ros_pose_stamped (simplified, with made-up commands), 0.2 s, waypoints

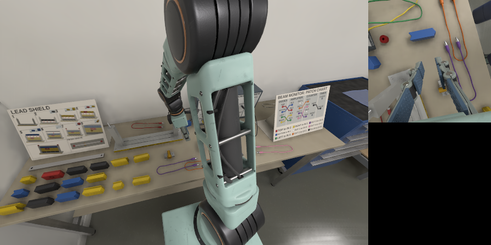R 421 -6 157, -2 -26 -97, -100 10 0, 28. Base. Head -14 46. Camera -1 116 707, 67 -17 -72, -25 -97 0
pose: {position: {x: 0.4208, y: -0.0061, z: 0.1575}, orientation: {x: 0.666, y: -0.735, z: 0.088, w: 0.095}}
gripper: {position: 0.0277}
base: {forward: 0.0000, left: 0.0000, turn_left: 0.000}
head: {pan: -0.248, tilt: 0.800}

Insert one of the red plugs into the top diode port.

pose: {position: {x: 0.4204, y: -0.0066, z: 0.1577}, orientation: {x: 0.666, y: -0.735, z: 0.087, w: 0.095}}
base: {forward: 0.0043, left: 0.0268, turn_left: 0.000}
head: {pan: -0.248, tilt: 0.799}
